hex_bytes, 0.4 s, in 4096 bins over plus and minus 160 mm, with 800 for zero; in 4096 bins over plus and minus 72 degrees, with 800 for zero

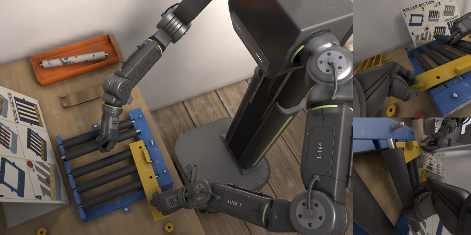R -178 1025 453, -58 77 -25, 40 0 -92, 24, tips 12 21 104, 20 57 105, 5 58 105, -9 36 47, -18 35 43. L 20 1022 284, -17 91 37, 91 0 41, 8, tips 13 -28 104, 20 -47 106, 6 -49 105, -8 -36 47, -19 -35 42. Base. Camera 1905, 6 88 48, 100 -7 0

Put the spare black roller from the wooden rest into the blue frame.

83E7F3841800800800E31800800800800800800800800800800800800800800800800800800800800800FFF800800800800800800800800800800800800800800800800800800
